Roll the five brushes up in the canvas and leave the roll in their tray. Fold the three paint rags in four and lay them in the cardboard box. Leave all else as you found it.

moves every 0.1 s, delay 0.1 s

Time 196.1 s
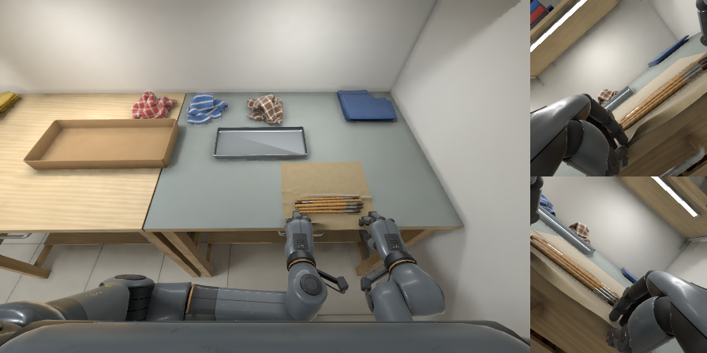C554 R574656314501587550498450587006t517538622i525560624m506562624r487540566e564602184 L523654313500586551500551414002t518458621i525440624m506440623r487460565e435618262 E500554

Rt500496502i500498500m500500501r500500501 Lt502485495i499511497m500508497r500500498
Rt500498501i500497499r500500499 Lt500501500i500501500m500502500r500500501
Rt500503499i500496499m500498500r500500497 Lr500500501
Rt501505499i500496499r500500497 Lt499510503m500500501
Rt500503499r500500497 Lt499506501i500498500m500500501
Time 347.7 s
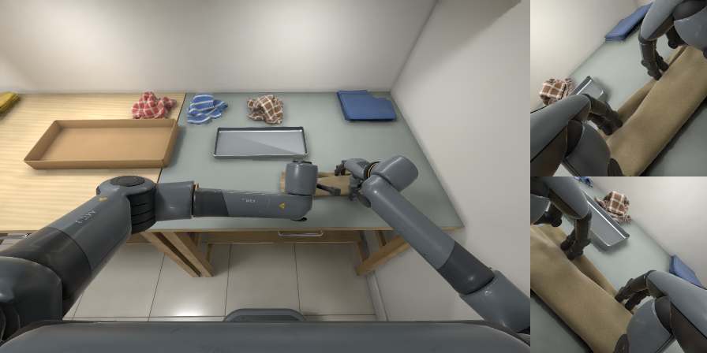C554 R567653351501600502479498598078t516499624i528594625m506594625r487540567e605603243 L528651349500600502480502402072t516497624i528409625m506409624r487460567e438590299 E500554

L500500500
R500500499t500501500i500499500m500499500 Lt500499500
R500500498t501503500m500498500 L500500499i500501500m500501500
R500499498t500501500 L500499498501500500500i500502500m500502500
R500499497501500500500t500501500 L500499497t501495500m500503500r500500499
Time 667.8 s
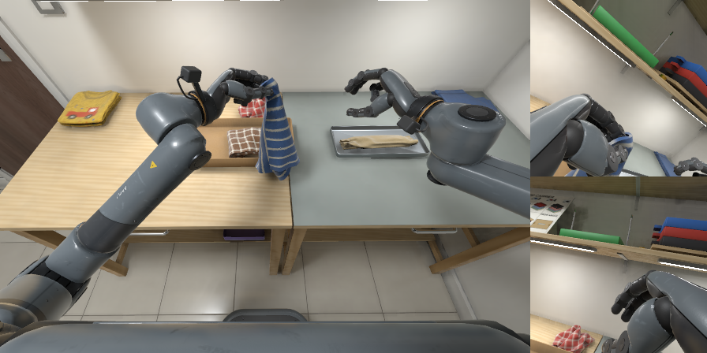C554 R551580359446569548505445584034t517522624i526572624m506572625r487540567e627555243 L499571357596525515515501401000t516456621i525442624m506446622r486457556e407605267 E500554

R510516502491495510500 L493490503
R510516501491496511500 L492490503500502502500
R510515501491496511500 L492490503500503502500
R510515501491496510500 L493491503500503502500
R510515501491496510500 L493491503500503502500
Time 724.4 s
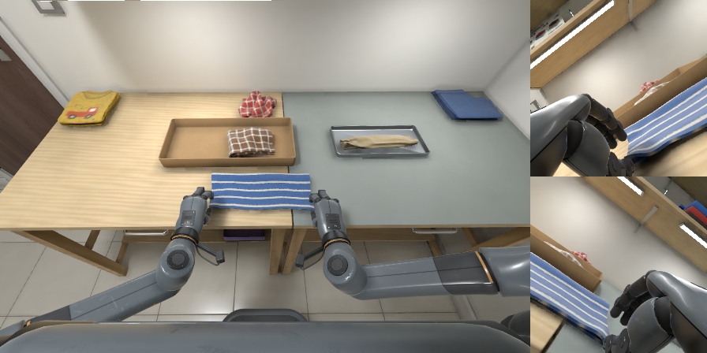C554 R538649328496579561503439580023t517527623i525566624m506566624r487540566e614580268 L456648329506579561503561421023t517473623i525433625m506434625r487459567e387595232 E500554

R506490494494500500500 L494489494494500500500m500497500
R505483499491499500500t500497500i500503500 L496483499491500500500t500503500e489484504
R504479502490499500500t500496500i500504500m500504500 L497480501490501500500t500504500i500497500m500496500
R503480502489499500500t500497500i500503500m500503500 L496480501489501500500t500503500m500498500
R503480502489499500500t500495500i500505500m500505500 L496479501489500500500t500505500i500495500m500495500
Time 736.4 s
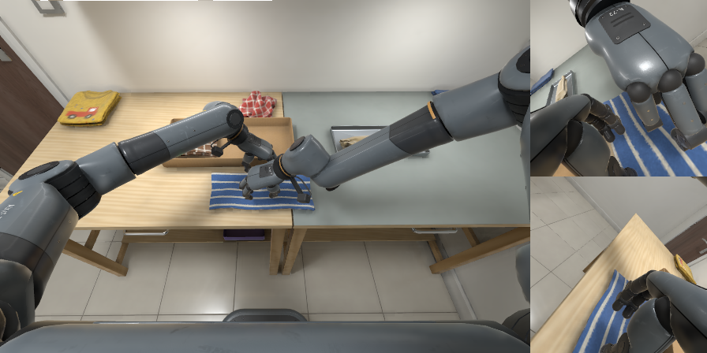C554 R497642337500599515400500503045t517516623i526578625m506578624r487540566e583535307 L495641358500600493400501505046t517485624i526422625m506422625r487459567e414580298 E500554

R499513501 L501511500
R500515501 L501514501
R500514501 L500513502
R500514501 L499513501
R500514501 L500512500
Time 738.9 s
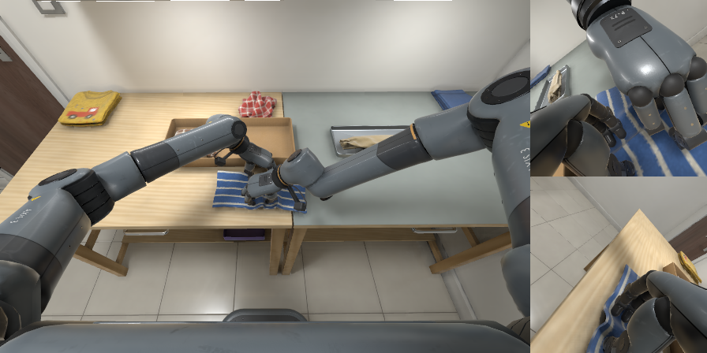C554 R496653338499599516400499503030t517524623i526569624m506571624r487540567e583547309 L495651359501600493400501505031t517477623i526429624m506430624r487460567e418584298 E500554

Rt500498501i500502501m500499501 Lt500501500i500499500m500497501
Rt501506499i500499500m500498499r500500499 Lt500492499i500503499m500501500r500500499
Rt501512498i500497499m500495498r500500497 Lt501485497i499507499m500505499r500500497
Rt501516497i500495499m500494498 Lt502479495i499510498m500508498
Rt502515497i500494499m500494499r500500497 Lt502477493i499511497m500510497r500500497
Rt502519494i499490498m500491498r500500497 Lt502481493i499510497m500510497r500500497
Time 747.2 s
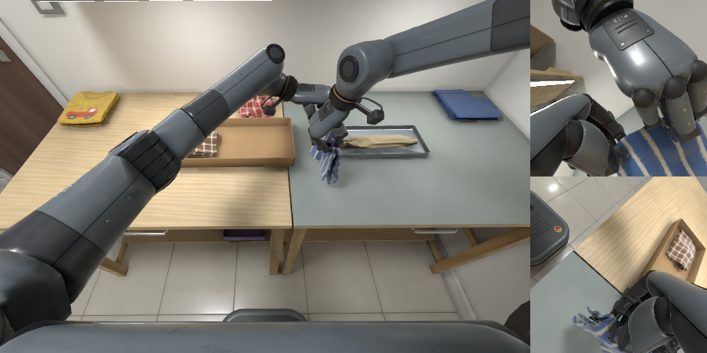C554 R545608354549586515413549502004t517539622i525560625m506560624r486543556e588505292 L543606375550586493414551505002t518458621i525439625m506440625r486457557e449573309 E500554

hold
hold
hold
hold
hold
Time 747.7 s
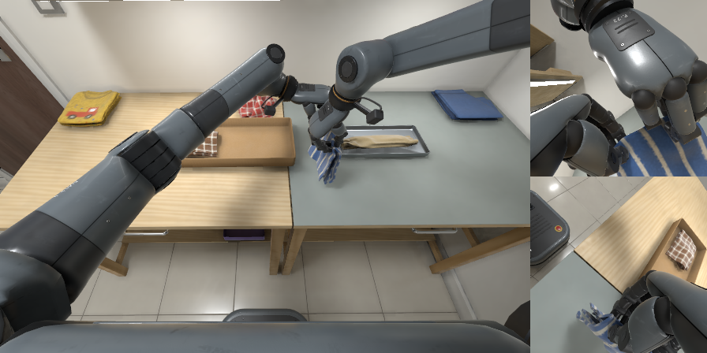C554 R545608354549586515413550502004t517539622i525560625m506560624r486543556e587505292 L543606375550586493414551505002t518458621i525439625m506440625r486457557e449573309 E500554

hold
hold
hold
hold
hold
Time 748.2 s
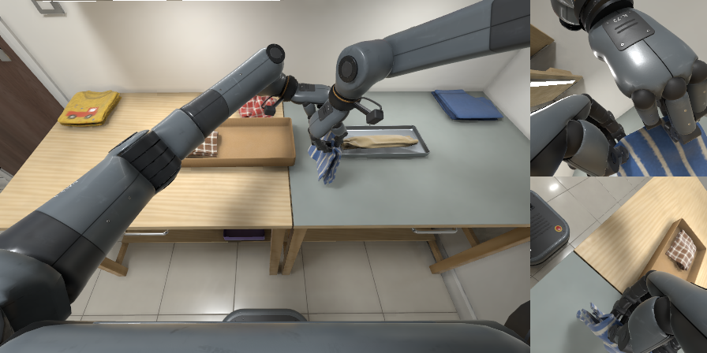C554 R545608354549586515413550502004t517539622i525560625m506560624r486543556e587505292 L543606375550586493414551505002t518458621i525439625m506440625r486457557e449573309 E500554

hold
hold
hold
hold
hold
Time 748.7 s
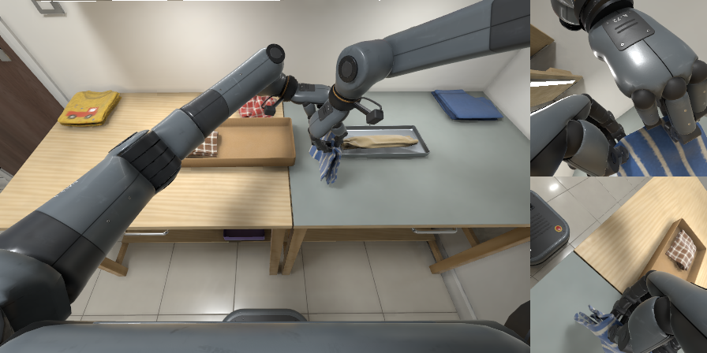C554 R545608354549586515413550502004t517539622i525560625m506560624r486543556e587505292 L543606375550586493414551505002t518458621i525439625m506440625r486457557e449573309 E500554

hold
hold
hold
hold
hold
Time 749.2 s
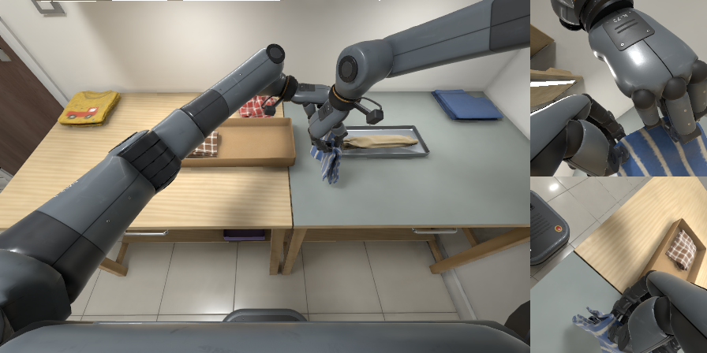C554 R545608354549586515413550502004t517539622i525560625m506560624r486543556e587505292 L543606375550586493414551505002t518458621i525439625m506440625r486457557e449573309 E500554

hold
hold
hold
hold
hold
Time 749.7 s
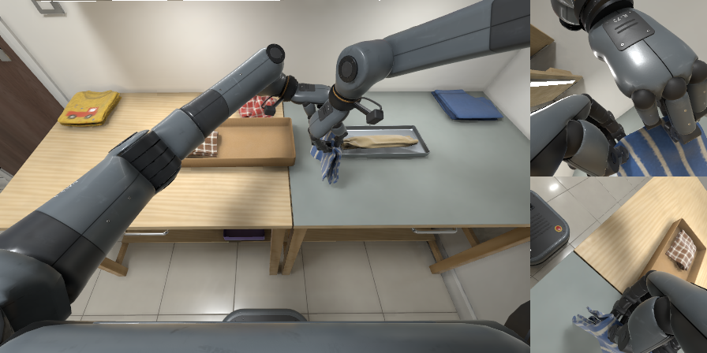C554 R545608354549586515413550502004t517539622i525560625m506560624r486543556e587505292 L543606375550586493414551505002t518458621i525439625m506440625r486457557e449573309 E500554

hold
hold
hold
B504500500
B515500500
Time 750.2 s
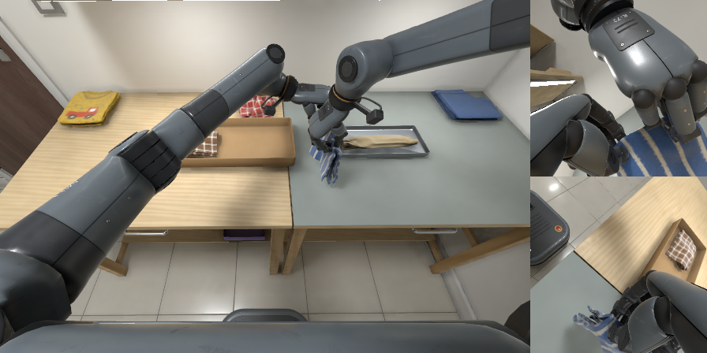C554 R545608354549586515413550502004t517539622i525560625m506560624r486543556e587505292 L543606375550586493414551505002t518458621i525439625m506440625r486457557e449573309 E500554

B530500500
B542500500
B550500500
R500502503 B552500500
B548500500
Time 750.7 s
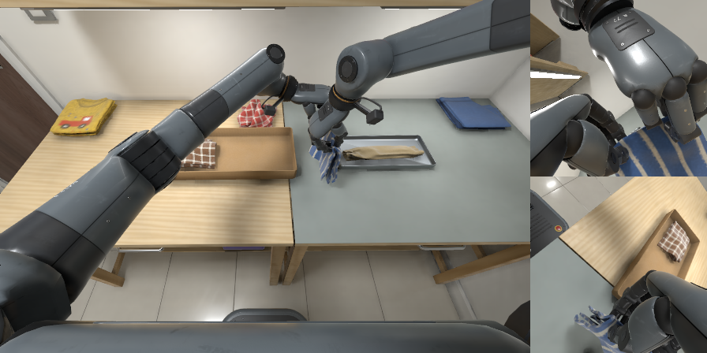C554 R545608354549586515413550503004t517539622i525560625m506560624r486543556e588505292 L543606375550586493414551505002t518458621i525439625m506440625r486457557e449573309 E500554

B539500499
B526500499
B511500500
hold
hold
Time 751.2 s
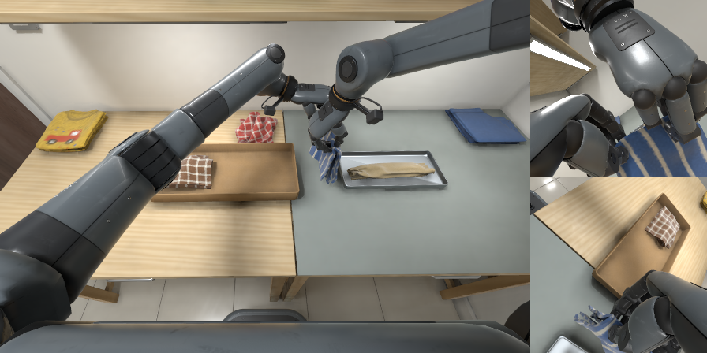C555 R545608354549586515413550502004t517539622i525560625m506560624r486543556e587505291 L543607374550586492414551504002t518458621i525439625m506440625r486457557e449573307 E500554

hold
hold
hold
hold
hold
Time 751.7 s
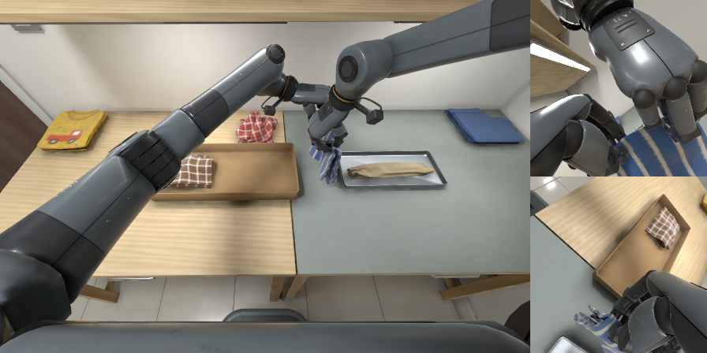C555 R545608354549586515413550502004t517539622i525560625m506560624r486543556e587505292 L543606375550586493414551505002t518458621i525439625m506440625r486457557e449573308 E500554

L500498498
hold
hold
hold
hold
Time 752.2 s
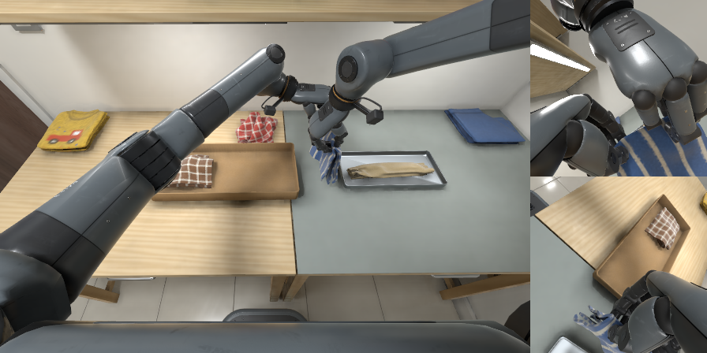C554 R545608354549586515413550502004t517539622i525560625m506560624r486543556e588505292 L543606375550586493414551505002t518458621i525439625m506440625r486457557e449573309 E500554

hold
hold
hold
hold
hold
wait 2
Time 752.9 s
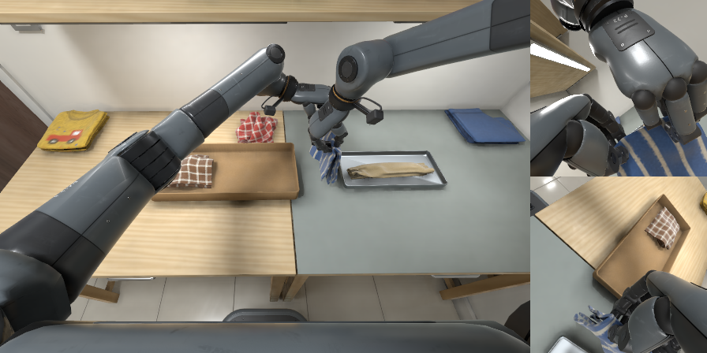C554 R545608354549586515413550502004t517539622i525560625m506560624r486543556e587505292 L543606375550586493414551505002t518458621i525439625m506440625r486457557e449573309 E500554

hold
L500500500
R500504500e500504500 L500504500e501504500
R500511500e500511500 L500511500e500511500
R500517500e500517500 L500517500e500518500
R500518500e500518499 L500518500e500519500
R500514500e500514499 L500514500e500514500
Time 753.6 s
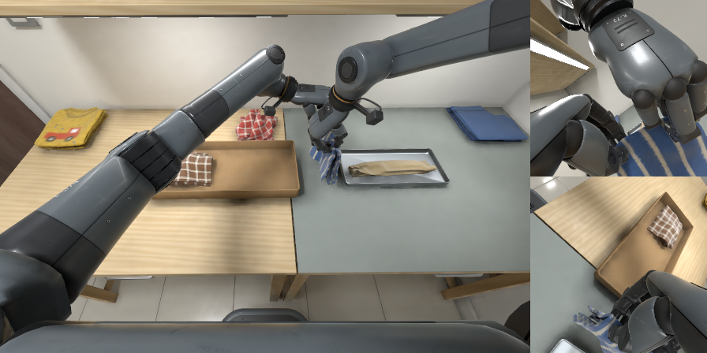C554 R545608354549586515413550502004t517539622i525560625m506560624r486543556e587505293 L543606375550586493414551505002t518458621i525439625m506440625r486457557e450573309 E500554

Le500507500
hold
hold
hold
hold
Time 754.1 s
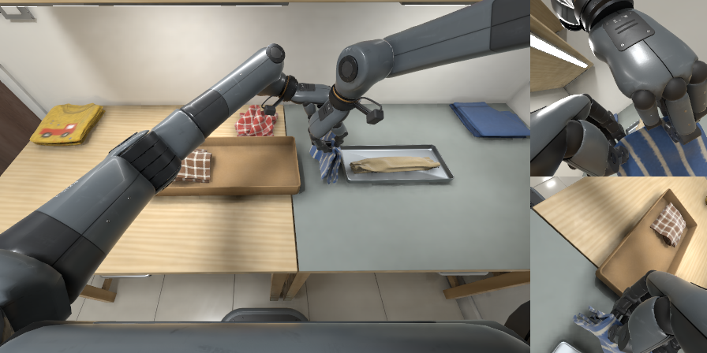C554 R545608354549586515413550503004t517539622i525560625m506560624r486543556e588505292 L543606375550586493414551505002t518458621i525439625m506440625r486457557e450573309 E500554

hold
R491500499e498503503 L492501500
R483500499e496506507 L484501499
R479501500e495508508 L479501500
R479502500e494508509 L479502500
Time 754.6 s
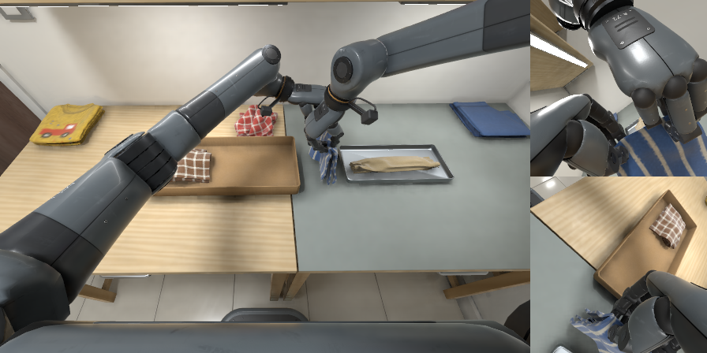C554 R541608354549586515413550503004t517539622i525560625m506560624r486543556e586506294 L540606375550586493414551505002t518458621i525439625m506440625r486457557e446574308 E500554

R479502500e494508509 L480502501
R480501500e494508509 L481501500
R479502500 L481501500
R478502500 L480501501
R478505500 L479503501
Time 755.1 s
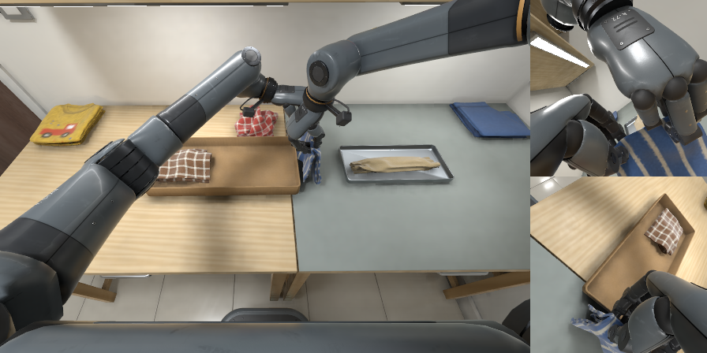C554 R530609354550586515413550503004t517539622i525560625m506560624r486543556e583510298 L529607375550586493414551505002t518458621i525439625m506440625r486457557e438577307 E500554

R479508500 L479506501
R480509499 L479509500
R480509498500500499500 L479511499
R480509499 L479511499500500499500
R479510500 L479510500
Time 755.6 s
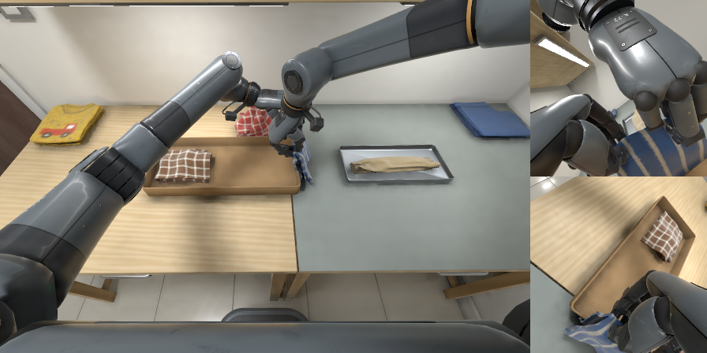C554 R519613354550585515414550503004t517539622i525560625m506560624r486543556e574512303 L518611375550586493414551505002t518458621i525439625m506440625r486457557e431579304 E500554

R479510500 L480509500500501499500
R479510500500500499500 L480510500e490501497
R479512500 L480512500500500499500
R479515499 L478514500
R479516499 L478516500
